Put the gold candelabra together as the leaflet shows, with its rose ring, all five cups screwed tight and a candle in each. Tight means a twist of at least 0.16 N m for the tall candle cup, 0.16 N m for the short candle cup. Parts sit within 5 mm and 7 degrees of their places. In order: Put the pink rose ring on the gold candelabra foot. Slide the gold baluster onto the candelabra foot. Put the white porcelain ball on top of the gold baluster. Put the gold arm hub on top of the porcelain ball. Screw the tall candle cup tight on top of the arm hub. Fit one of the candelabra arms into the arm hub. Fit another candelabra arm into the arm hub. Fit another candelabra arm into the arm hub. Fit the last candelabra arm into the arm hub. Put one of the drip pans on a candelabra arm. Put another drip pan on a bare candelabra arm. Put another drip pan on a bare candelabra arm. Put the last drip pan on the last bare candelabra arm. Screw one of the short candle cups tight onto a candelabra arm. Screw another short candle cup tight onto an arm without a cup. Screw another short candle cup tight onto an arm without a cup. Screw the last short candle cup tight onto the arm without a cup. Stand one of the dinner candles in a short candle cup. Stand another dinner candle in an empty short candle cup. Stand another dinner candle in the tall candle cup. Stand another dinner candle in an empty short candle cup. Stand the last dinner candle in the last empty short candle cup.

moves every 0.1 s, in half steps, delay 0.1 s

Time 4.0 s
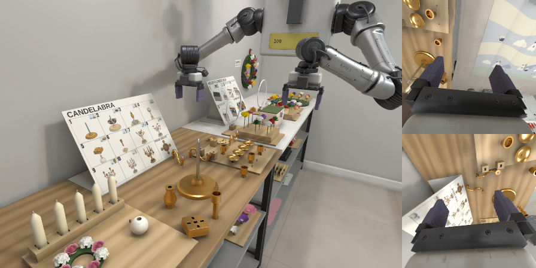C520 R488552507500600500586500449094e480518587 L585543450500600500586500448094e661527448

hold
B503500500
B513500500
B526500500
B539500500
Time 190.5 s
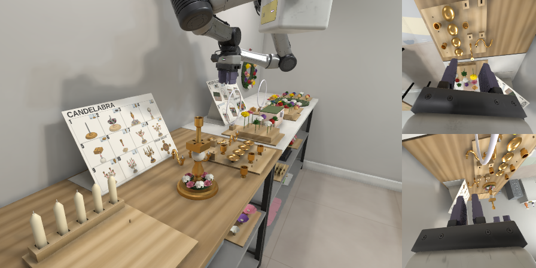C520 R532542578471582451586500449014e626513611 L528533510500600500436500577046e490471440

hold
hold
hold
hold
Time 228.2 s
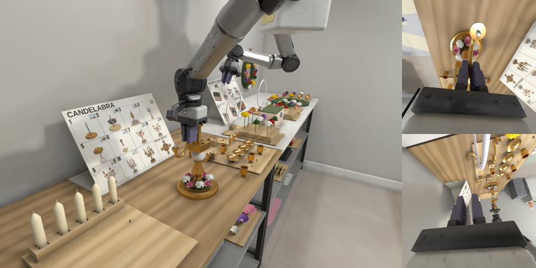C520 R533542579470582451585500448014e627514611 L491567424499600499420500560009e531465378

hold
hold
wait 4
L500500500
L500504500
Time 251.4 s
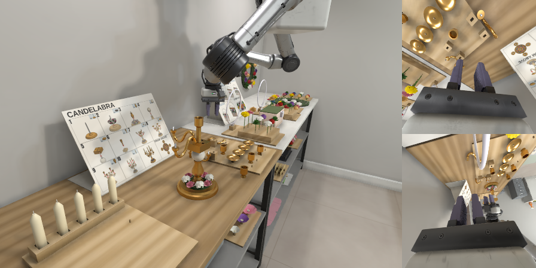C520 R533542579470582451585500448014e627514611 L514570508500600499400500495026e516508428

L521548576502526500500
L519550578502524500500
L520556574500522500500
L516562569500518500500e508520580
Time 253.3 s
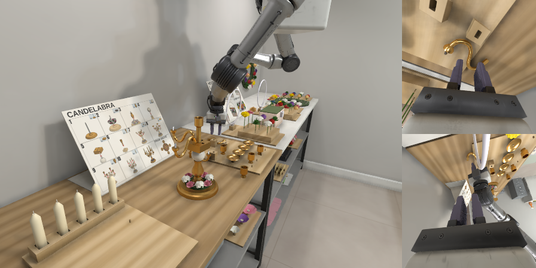C520 R533542579470582451585500448014e627514611 L521602538500600500402500518026e524520465

L498508502
L498510502
L500510502
L500512500
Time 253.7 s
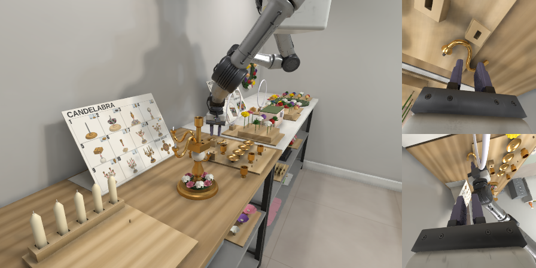C520 R533542579470582451585500448014e627514611 L520604539500600500402500518026e525520466

L500512500
L498512500502498500500
L500512502
L500512500
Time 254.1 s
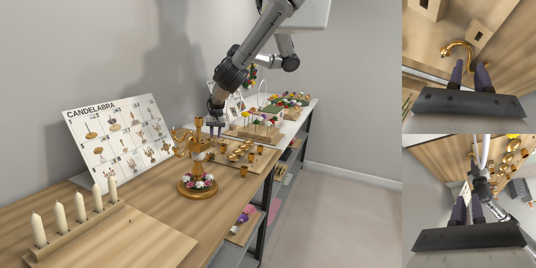C520 R533542579470582451585500448014e627514611 L520607539500600500401500517026e526521467

L500510500
L498510500
L498512500
L500512500
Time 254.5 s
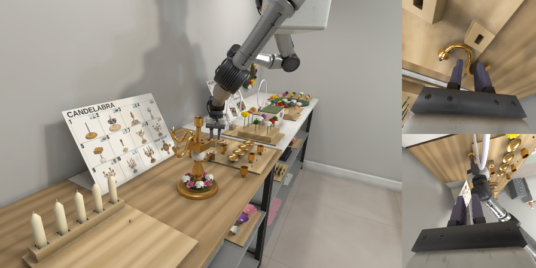C520 R533542579470582451585500448014e627514611 L520609539500600500401500517026e527521468

L502512500
L500512500
L500512500
L500510500
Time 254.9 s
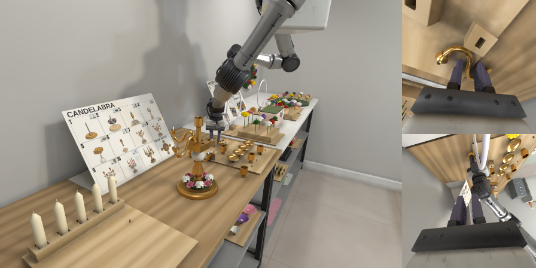C520 R533542579470582451585500448014e627514611 L520611539500600501401500517026e528522470

L500508500
L500504500
L500502500
hold
hold
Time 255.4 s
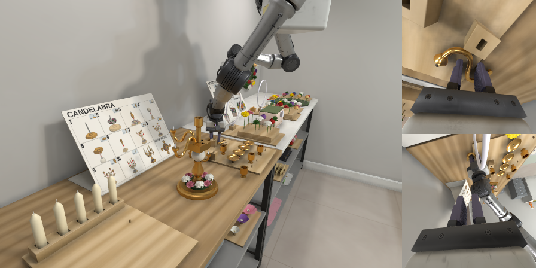C520 R533542579470582451585500448014e627514611 L520613539500600500401500517026e529522470

hold
L500502500500500500474
hold
L500502500
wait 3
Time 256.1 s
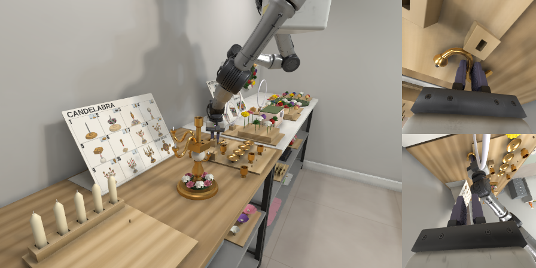C520 R533542579470582451585500448014e627514611 L520613539500600500401500517011e529522470

hold
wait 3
L500494500
L500482500
L500462502e478488485
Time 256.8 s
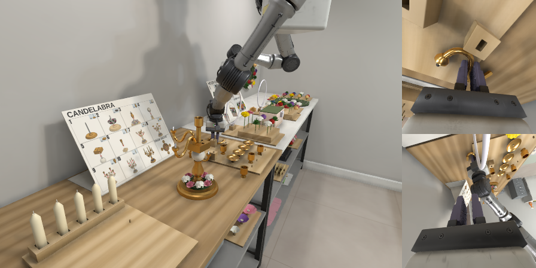C520 R533542579470582451585500448014e627514611 L520612539500600500401500517011e528522469

L500444500
L499428496
L500422488502498500500
L501436482510492501500
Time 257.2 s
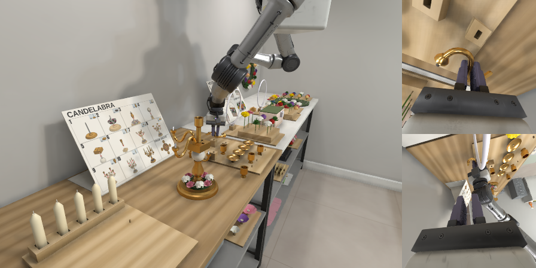C520 R533542579470582451585500448014e627513611 L520600538500600501401500517011e522518462

L501454478518484503500
L502468472522478501500
L503472468524478502500
L501474466526478502500
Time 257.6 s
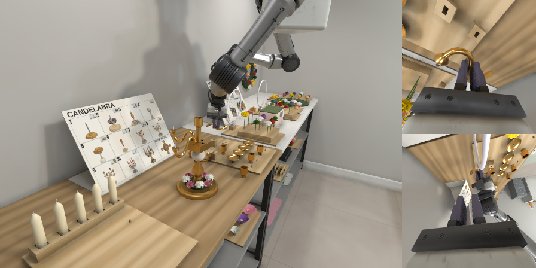C520 R533542579470582451585500448014e627513611 L520590533498599513400497505011e523518448

L501474464526478504500
L502474462526478504500
L502474462526478504500
L500474462526478502500
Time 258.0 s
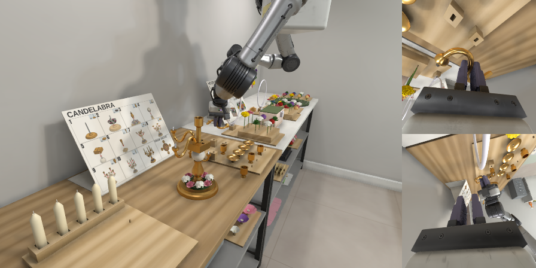C520 R533542579470582451585500448014e627513611 L521585526492595530401495489010e529518431

L502474462526478502500
L502474462524478503500
L502474462524478503500
L500474462526480504500e542488435
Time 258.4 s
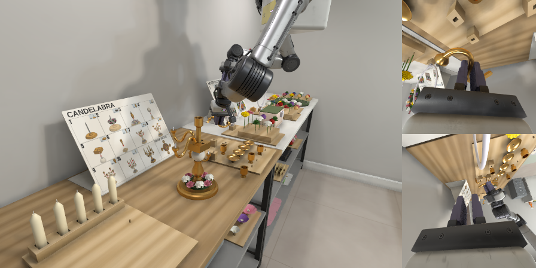C520 R533542579470582451585500448014e627513611 L521579518484588544404496473010e538517417

L500474462526480504500
L498472459526478504500
L500472460526478504500
L500472460526478504500
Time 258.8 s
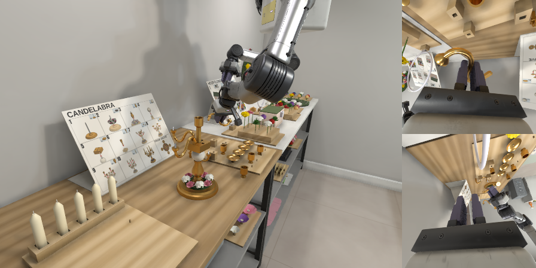C520 R533542579470582451585500448014e627514611 L521574510475579556409501458010e548515405

L500472462524478503500
L500474462526478502500
L498476459526478502500
L498476457526478504500
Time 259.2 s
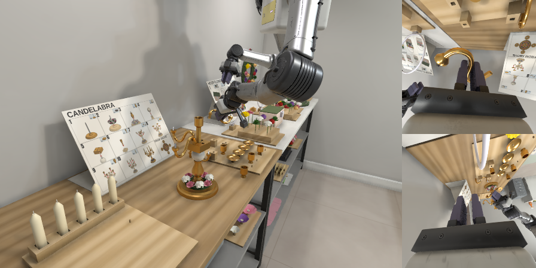C520 R533542579470582451585500448014e627514611 L520568502464567565417508445010e561512396

L498476457524478503500
L498480457526478504500
L495484455526478504500
L495488453526478504500
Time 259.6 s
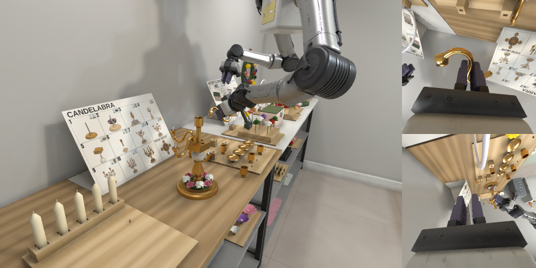C520 R533542579470582451585500448014e627514611 L520564493452554569426517435010e577509392

L495490453524478503500
L493492452524476503500
L491494450526476504500
L491494450526478504500
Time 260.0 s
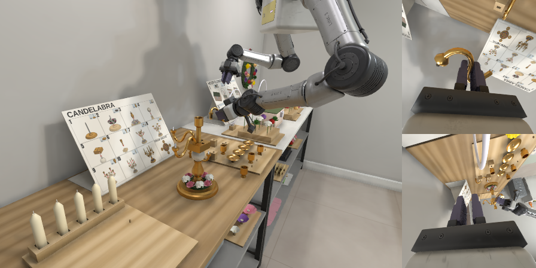C520 R533542579470582451585500448014e627514611 L518562483440541569436527428010e595509394

L491494450526478504500
L491492450526478504500
L491494450524476502500
L491494448524476503500
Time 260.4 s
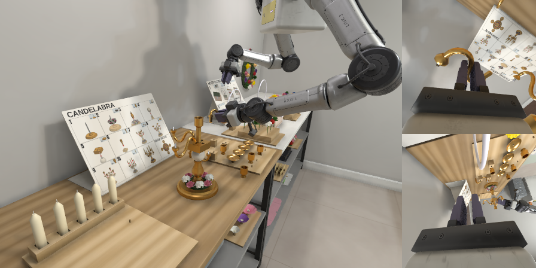C520 R533542579470582451585500448014e627514611 L517560473429528565446539425010e609509400

L491494448526478504500
L491494450526478504500e543508541
L489494450524478503500
L487498448522480503500
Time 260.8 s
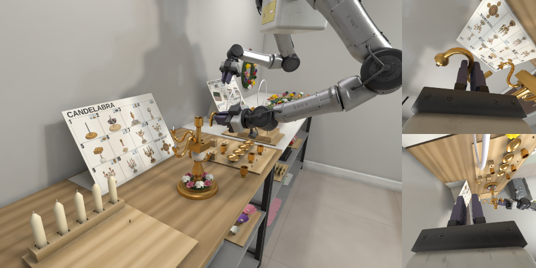C520 R533542578470582451585500448014e627514611 L515559462419515557458552426010e618511408

L482504445518484503500
L472510443510490501500
L467514451
L471512461
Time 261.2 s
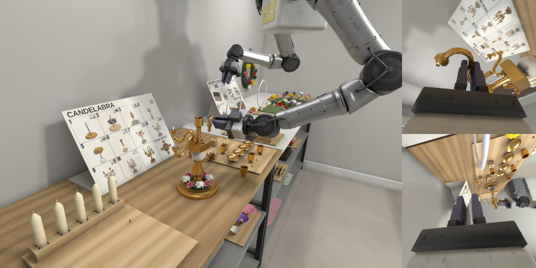C520 R533542579470582451585500448014e627514611 L511560451414509550464559428011e616512408

L483510477
L493506491
hold
hold
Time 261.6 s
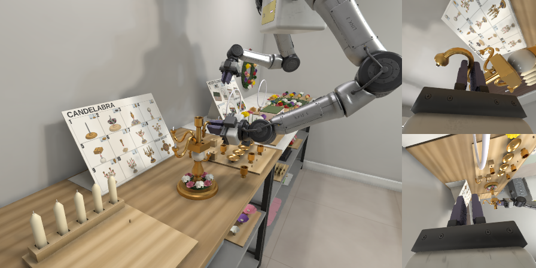C520 R533542579470582451585500448014e627514611 L508562447414509550464559427011e613512407

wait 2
L500500500
L498502500
L496502497
L494504497
L494504497
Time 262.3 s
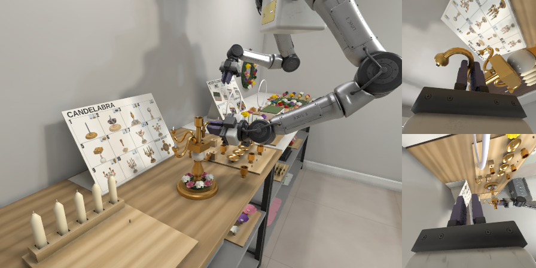C520 R533542579470582451585500448014e627514611 L507562447414509550464559427011e613512407

L494504497
L494502499
L496502499502502500500
hold
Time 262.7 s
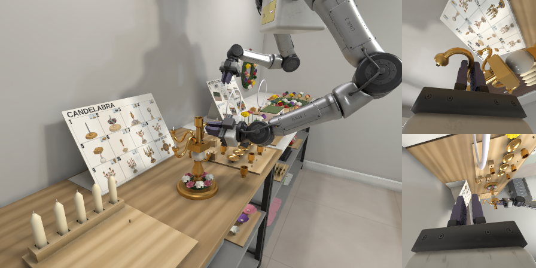C520 R533542579470582451585500448014e627514611 L506563446414509550464559428011e611513407

L498500498500500500500
hold
L500500500
hold
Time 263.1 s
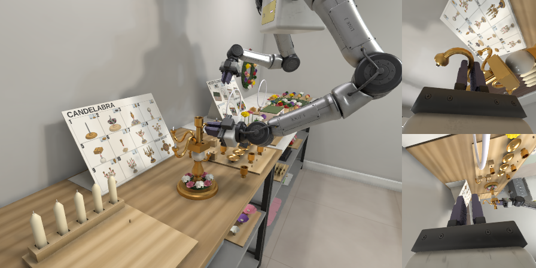C520 R533542579470582451585500448014e627514611 L506563446414508550463559428011e611513406

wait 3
L500502500
L500506500
L500508500
L502508500
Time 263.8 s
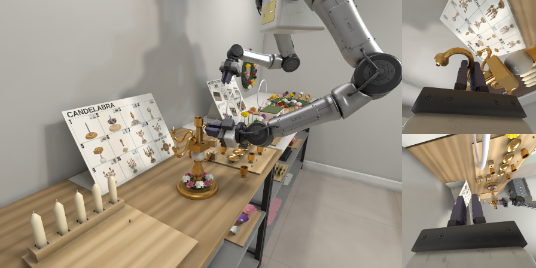C520 R533542579470582451585500448014e627514611 L506564446414508550463559428011e611513407

L502508500
L500508500
L500508502
L500508500
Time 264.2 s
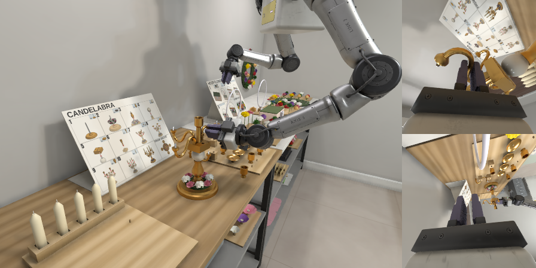C520 R533542579470582451585500448014e627514611 L506566446414508550463559428011e611514408

L500508500
L500508500
L500508500
L500508500
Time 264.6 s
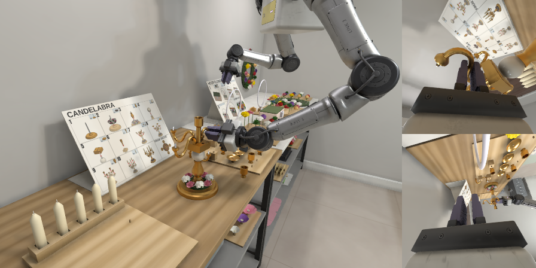C520 R533542579470582451585500448014e627514611 L506568446414508550463559428011e610515408

L500510500
L500510500
L500508500
L500506500
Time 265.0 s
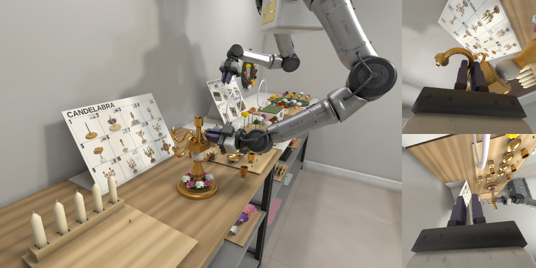C520 R533542579470582451585500448014e627514611 L506569446414508550463559428011e609516409

L500506500
L500506500
L500506500
hold
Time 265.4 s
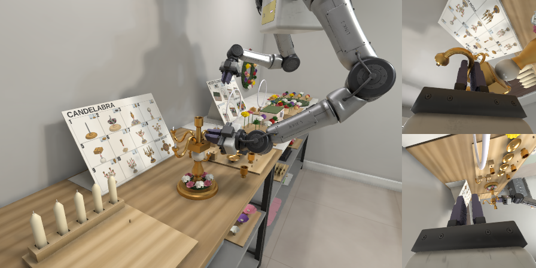C520 R533542579470582451585500448014e627514611 L506570446414508551462558428011e609516409

hold
L500500500500500500500
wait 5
L500500500500500500515
L500500500500500500508
hold
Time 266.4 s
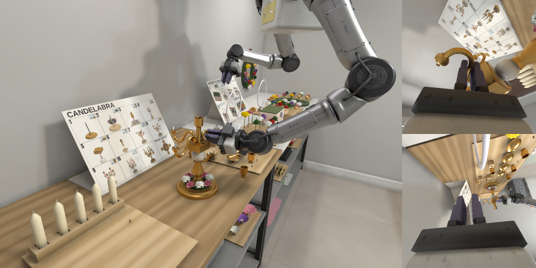C520 R533542579470582451585500448014e627514611 L506570446414508551462557427011e609516409

hold
hold
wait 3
L507500497
L516498490
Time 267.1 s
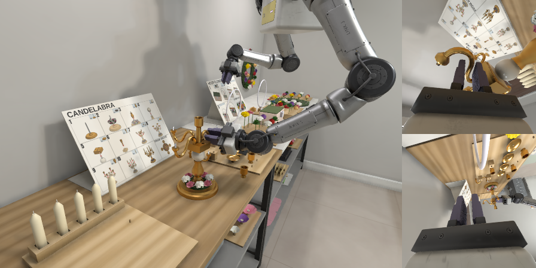C520 R533542579470582451585500448014e627514611 L506570446414507551462557427019e609516409

L533496481
L548494477500500498500
L556488488495502493500
L554482504488506488500
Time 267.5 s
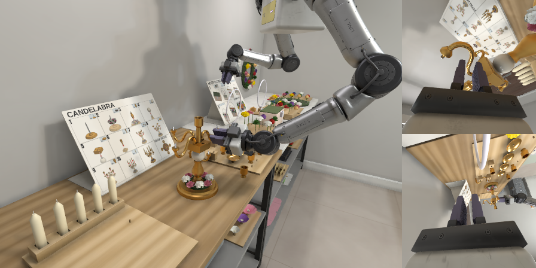C520 R533542579470582451585500448014e627514611 L514569443414509551463558427019e616511407

L545476525480510483500
L537472538477510480500
L532470545475510478500
L529472549475512476500
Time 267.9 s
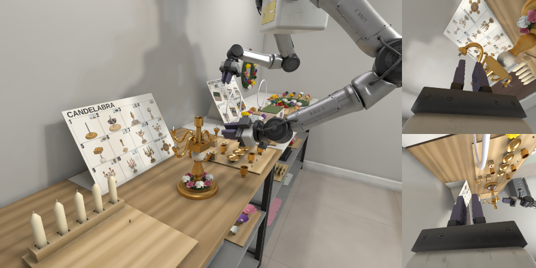C520 R533542579470582451585500448014e627514611 L523564448419526553465552422019e621501399

L521476548475512476500
L513482548475512478500
L501492551475510478500
L488498551475510476500
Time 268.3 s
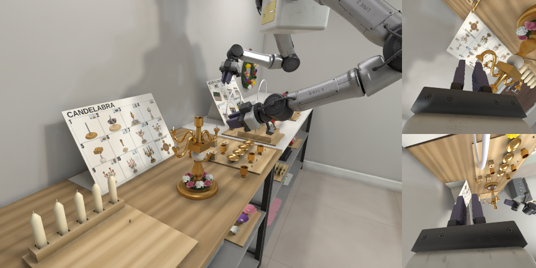C520 R533542579470582451585500448014e627514611 L527559458430548552466542416019e614496390

L477506549475512476500
L469510548475512476500
L465514547475512476500
L464514549475512476500
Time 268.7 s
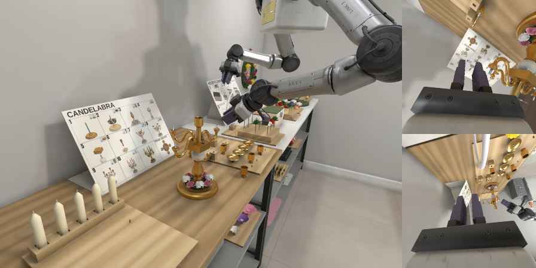C520 R533542578470582451585500448014e627514611 L522561468443568547466533412019e593502387

L464514549475510476500
L464516549475510476500
L463518547475512476500
L462522541475512476500
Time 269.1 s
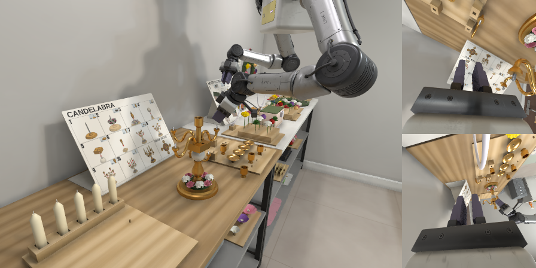C520 R533542579470582451585500448014e627514611 L514564478459583537464523409019e575512395

L465530535475512476500
L467536530475512476500
L466542523473510478500
L465548519473510478500
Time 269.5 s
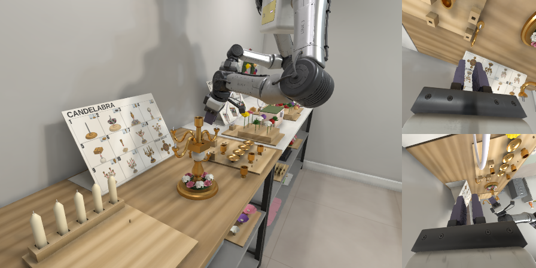C520 R533542579470582451585500448014e627514611 L507570485476594524459513410019e560520407

L465552517475510476500
L465550515475510476500
L468552513477510478500
L472556512481510481500
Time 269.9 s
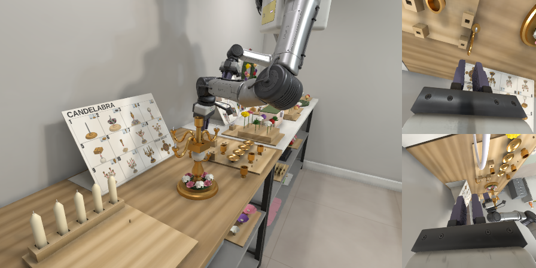C520 R533542579470582451585500448014e627514611 L500581488493599508454504411019e548523420

L480560509488506488500
L487558506
L495544503
L498528502
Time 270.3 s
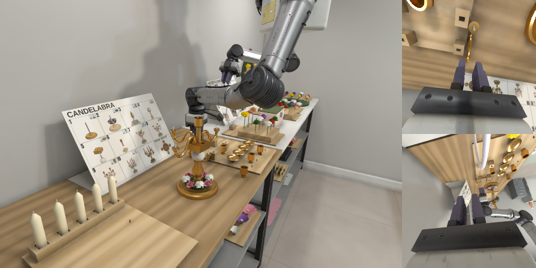C520 R533542579470582451585500448014e627514611 L496593490501600500451501413019e544525428

L498512500
hold
hold
hold
hold
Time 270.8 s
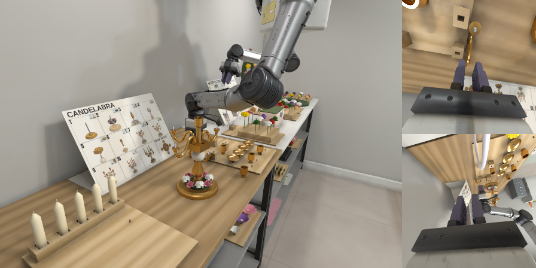C520 R533542579470582451585500448014e627514611 L496595490500600501451501413019e544525428

hold
L500502500
L500504500
L500506502
L500508502
L500510500
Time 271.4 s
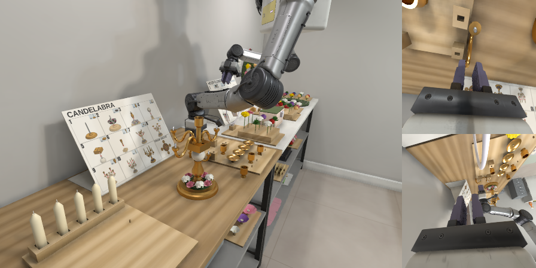C520 R533542579470582451585500448014e627514611 L496596490500600501451501413019e544526429

L500512500
L500512500
L498512502
L498512500
